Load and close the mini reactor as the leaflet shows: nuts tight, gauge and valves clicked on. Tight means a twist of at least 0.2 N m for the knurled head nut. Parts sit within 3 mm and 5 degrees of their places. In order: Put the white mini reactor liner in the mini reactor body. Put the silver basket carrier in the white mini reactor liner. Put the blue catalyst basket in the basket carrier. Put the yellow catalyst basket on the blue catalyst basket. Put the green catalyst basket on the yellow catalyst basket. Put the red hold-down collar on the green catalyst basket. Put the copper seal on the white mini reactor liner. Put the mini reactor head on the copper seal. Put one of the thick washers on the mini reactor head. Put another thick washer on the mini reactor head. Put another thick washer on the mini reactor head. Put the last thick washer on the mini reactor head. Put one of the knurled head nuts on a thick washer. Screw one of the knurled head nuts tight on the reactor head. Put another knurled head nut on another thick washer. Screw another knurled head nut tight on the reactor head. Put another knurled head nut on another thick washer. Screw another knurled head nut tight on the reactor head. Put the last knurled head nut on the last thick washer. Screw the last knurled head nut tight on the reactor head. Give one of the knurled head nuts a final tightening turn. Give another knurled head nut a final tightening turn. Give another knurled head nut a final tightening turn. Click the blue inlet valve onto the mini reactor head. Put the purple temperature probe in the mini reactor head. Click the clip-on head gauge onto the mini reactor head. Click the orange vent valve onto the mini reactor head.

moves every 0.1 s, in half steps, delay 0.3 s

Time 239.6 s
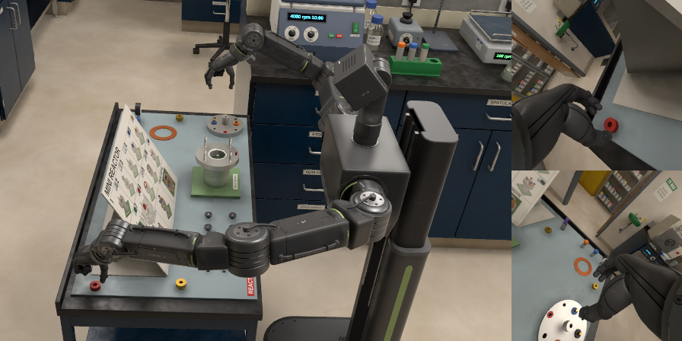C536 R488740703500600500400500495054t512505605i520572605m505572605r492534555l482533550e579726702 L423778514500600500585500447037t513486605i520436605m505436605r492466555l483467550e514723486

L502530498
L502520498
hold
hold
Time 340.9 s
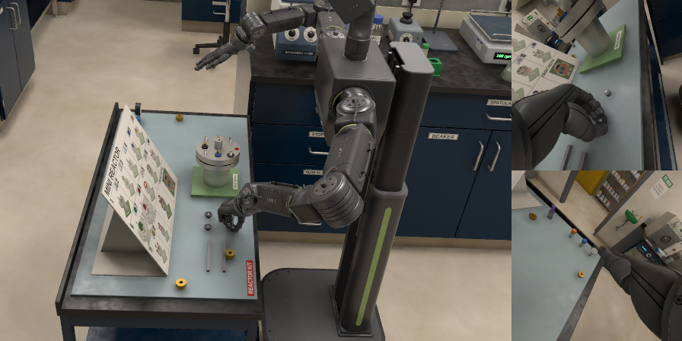C536 R488739723500600500400500495023t546587562i523620582m504626590r485622582l467603572e575695765 L506785577500600500568500427014t513474604i520447605m505449605r492466550l482467545e560703509

L502492500t502482494i498510497m500507497r500499499l500499499
L500478502r500499499
L495458511500496500500i498511497m500508497
L488440523500492500500t502481493i498511496r500499499
L480422540500488500500
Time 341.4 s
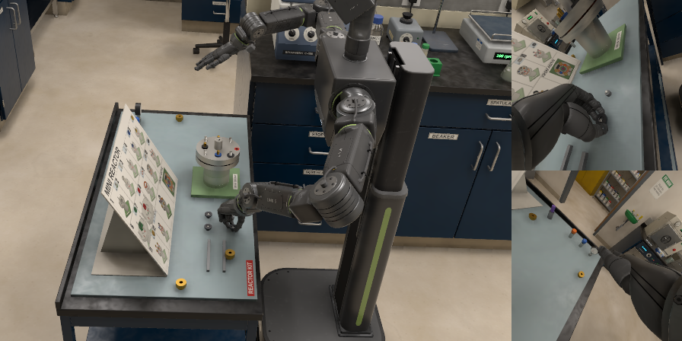C536 R487739723500600500400500495024t546587562i523620582m504626589r485622582l467603572e575695765 L506785577500600500568500427013t513474604i520447605m505449605r492465548l482466543e560703509

L472408555500484500500i498512496
L465398568500480500500t503480493
Rm500499500 L460394577500480500500
Rm500503496 L457394581500480502500e413476532
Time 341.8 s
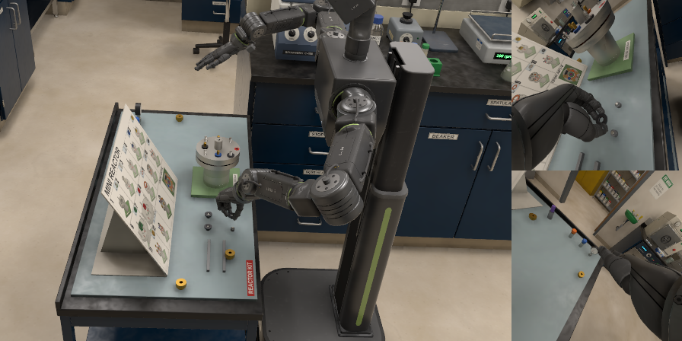C536 R488739723500600500400500495024t546587562i523620582m504626589r485622582l467603572e575695765 L504775581500600500571500430013t512474604i520447605m506449605r492464547l482465543e560702508

L455398585500480502500e399470547
L453408590500478502500e390466560
Rm500503496 L450418596500478500500
Rm500499500 L448436598502480500500
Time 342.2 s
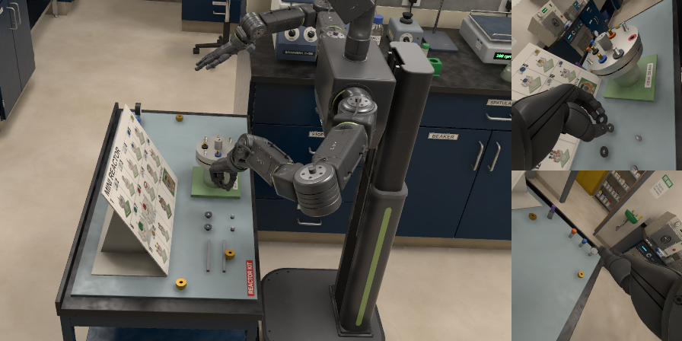C536 R487739723500600500400500495023t546587562i523620582m504625590r485622582l467603572e575695765 L497758593500600500579500438013t512474604i521447605m506448605r492464547l482465543e549699512

Rm500502497 L450460598502482500500
Rm500503496 L455486587502484502500
L463508570500486502500
L475518549500490502500
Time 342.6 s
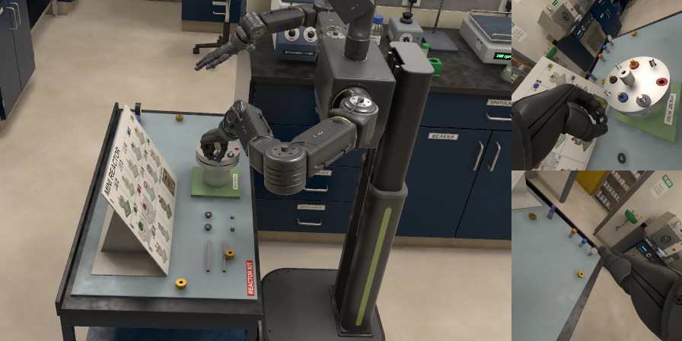C536 R487739723500600500400500495023t546587562i523620582m504625591r485622582l467603572e575695765 L489746609501600500585499448013t512474604i521447606m506448605r492464547l482465543e532694522

Rm500503496
L495508511
hold
hold
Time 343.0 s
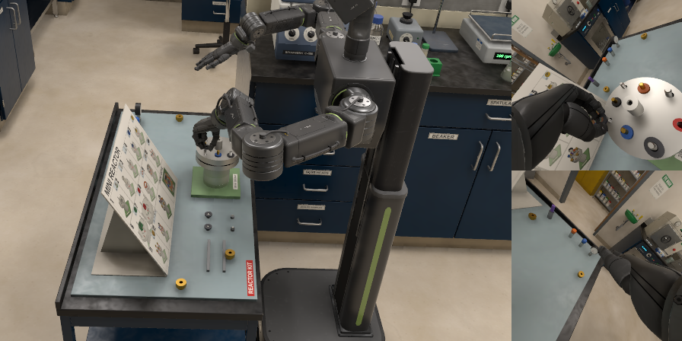C536 R487740723500600500400500495023t546587562i523620582m504626590r485622582l467603572e575695765 L483747620501600500589499454013t512474604i521447606m506448605r492464547l482465543e519695534

hold
L502500496t504480492
L501502494
L503508494
L504514496
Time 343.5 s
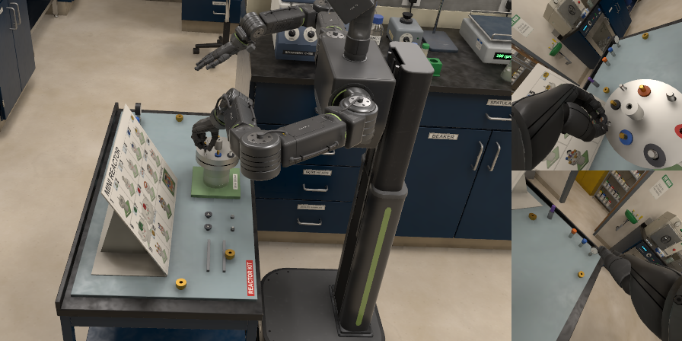C536 R488739723500600500400500495023t546587562i523620582m504626589r485622582l467603572e575695765 L482748621500600500589500455013t512474604i521447606m506448605r492464547l482465543e518696536

L502520496
L502522498t502486495i498510496m499507497
Rm500499500 Lt501495499i499503499m500502499
Rm500503496 Lt500501500i500499500m500499500
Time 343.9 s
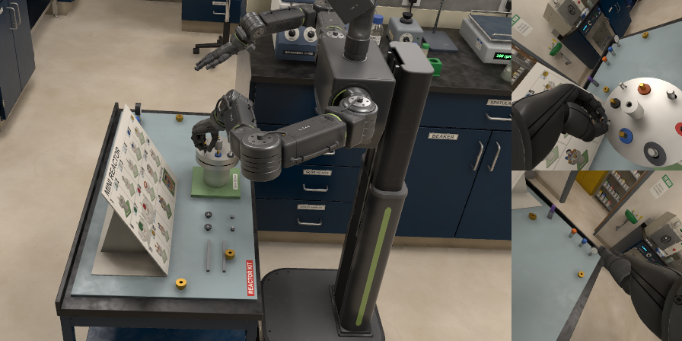C536 R488739723500600500400500495024t546587562i523620582m504626589r485622582l467603572e575695765 L482749620500600500589500455013t514473604i521447606m506449605r492464547l482465543e519696535

Li500498500m500498500
Lt500501500i500498500m500498500
Rm500503496 Lt500502500i500498500m500498500
Lt500505500i500495500m500495500r500501501l500500501
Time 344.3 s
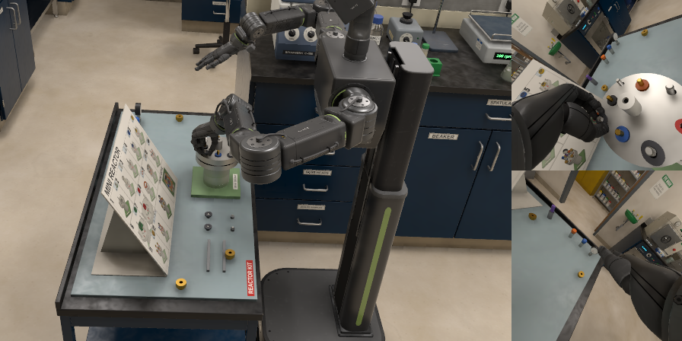C536 R487739723500600500400500495023t546587562i523620582m504625591r485622582l467603572e575695765 L482751620500600500589500455016t514475604i521446606m506448605r492464547l482465543e519698535

Rm500499500 Lt499504500i499496500r500502503l501502502
Rm500503497 Li499498500r500501505l500501504
Lr500501504l500501503
hold
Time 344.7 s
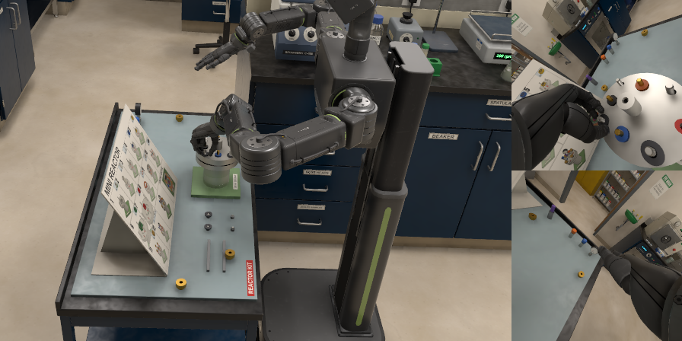C536 R488739723500600500400500495024t546587562i523620582m504626589r485622582l467603572e575695765 L482751620500600500589500455022t514478604i521443606m506444605r492464547l482465543e519698535

Rm500500499 Lr500500502l500500501
Rm500500499 L502500498r500500502l500500501
Rm500500499 Ll500500501
Rm500503496 Lr500500502l500500501
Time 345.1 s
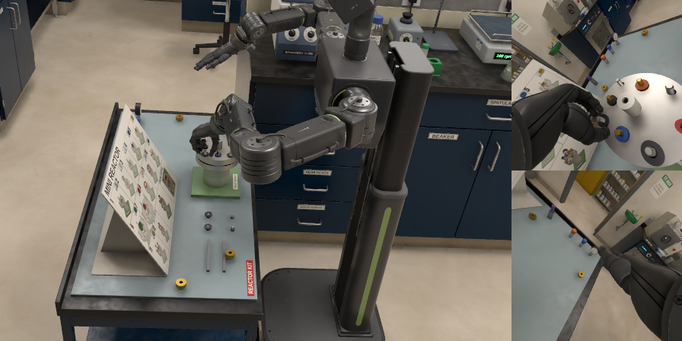C536 R488739723500600500400500495025t546587562i523620582m504628587r485622582l467603572e575695765 L482751620500600500589500455027t513480604i520441606m506441605r492466552l482467547e519698535

Rm500503496 Ll501500502
Ll501500502
hold
hold
L502478498e500482498
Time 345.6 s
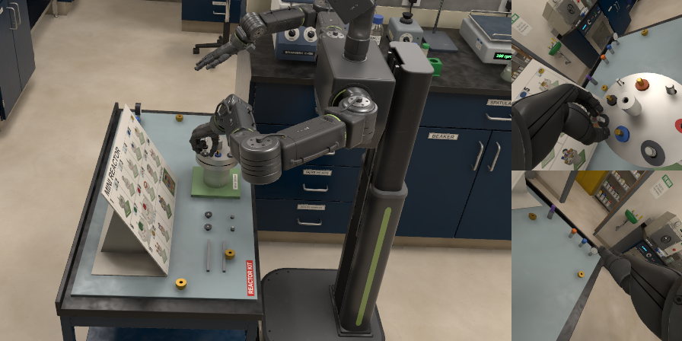C536 R488739723500600500400500495024t546587562i523620582m504626589r485622582l467603572e575695765 L482752620500600500589500455027t513480604i520441606m506441605r492466555l482467549e519698535

L503460494t500502500i500499500m500498500e502468496
L506452479500498500500e514466482
L512462462500496500500
L514488446500494500500
Rm500499500 L517516434500492500500
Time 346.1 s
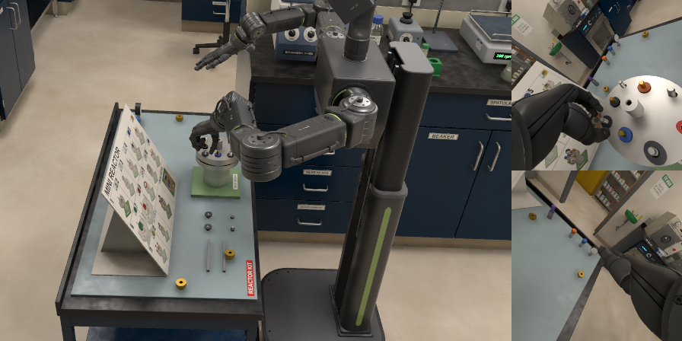C536 R487739723500600500400500495024t546587562i523620582m504626589r485622582l467603572e575695765 L482748620500600500589500455028t513481604i520440606m506440605r492466555l482467550e519696535

Rm500503496 L518548426500490500500
L520574421500488500500
L520592421500486500500
Rm500503496 L518604426500486500500
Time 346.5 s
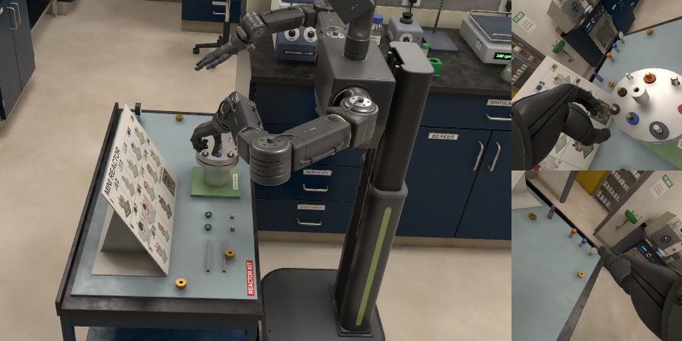C536 R488739723500600500400500495023t546587562i523620582m504625591r485622582l467603572e575695765 L484747612500600500591500458030t513482604i520440606m506439605r492466555l482467550e524694529

L517606432500486500500e549540467
Rm500499500 L517602438500488500500
Rm500503497 L514588448500490500500
L512568460500492500500
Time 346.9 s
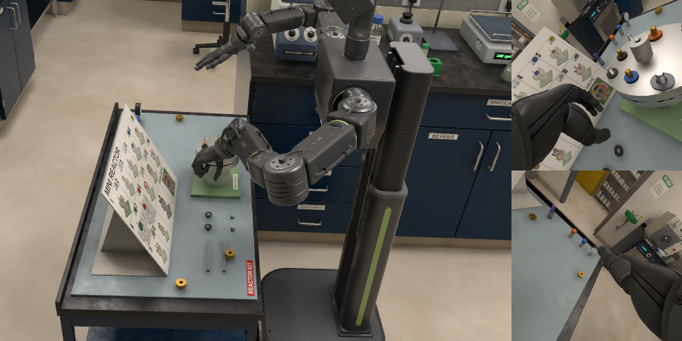C536 R488739723500600500400500495024t546587562i523620582m504626589r485622582l467603572e575695765 L486761600500600500593500465030t513482604i520440606m506439605r492466555l482467550e533701522

L507542475
Rm500500499
Rm500500499
Rm500500499
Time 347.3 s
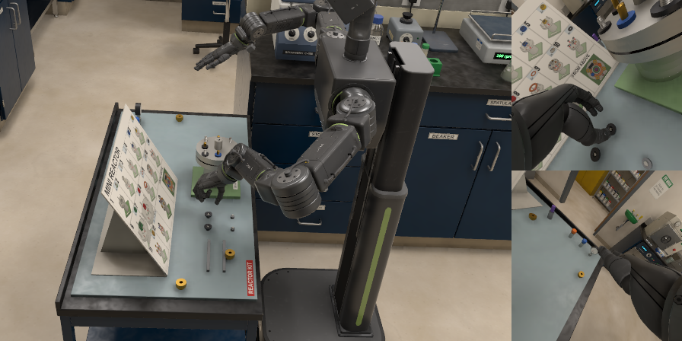C536 R488739723500600500400500495024t546587562i523620582m504628587r485622582l467603572e575695765 L488775592500600501595500470030t513482604i520440606m506439605r492466555l482467550e539707518

Rm500503496
Rm500503496
L502506498
L500516496
L498528496
L498536498
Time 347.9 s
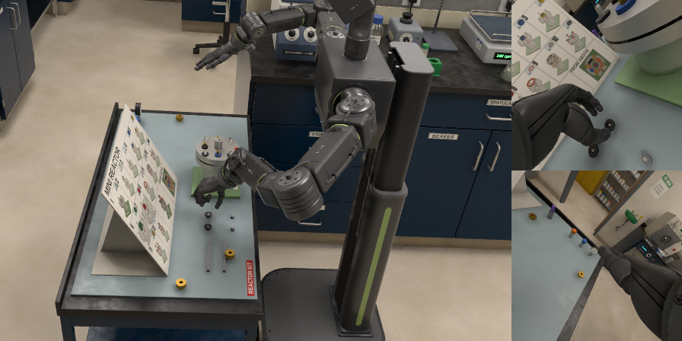C536 R488739723500600500400500495024t546587562i523620582m504626589r485622582l467603572e575695765 L488777591500600500596500470030t513482604i520440606m506439605r492466555l482467550e540708518

L500538498
L502534500
L502524498
hold
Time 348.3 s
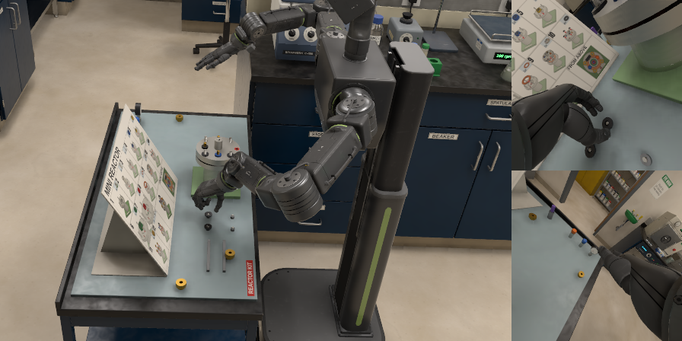C536 R488739723500600500400500495024t546587562i523620582m504626589r485622582l467603572e575695765 L488780590500600500596500470030t513482604i520440606m506439605r492466555l482467550e540709518

hold
Rm500499500
Rm500503496 L502500500t500495500i500506500m500505500
hold
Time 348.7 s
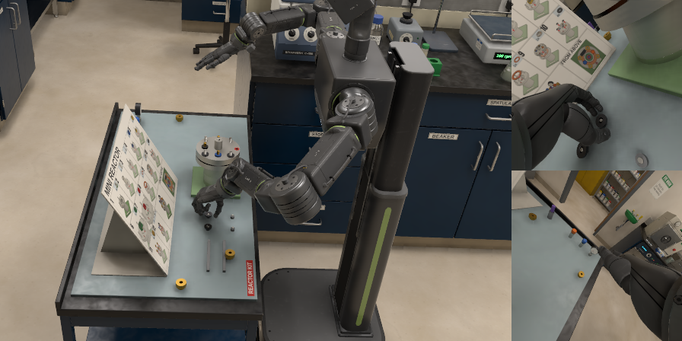C536 R488739723500600500400500495024t546587562i523620582m504626589r485622582l467603572e575695765 L488785590500600501596500470030t513482604i520440606m506439605r492466555l482467550e539712519

Lt500495500i500507500m500505500
Rm500503496 Lt500496500i500507500m500505500
Rm500499500 Lt500496500i500507500m500505500
Rm500502497 Lt500501500i500502499m500505500
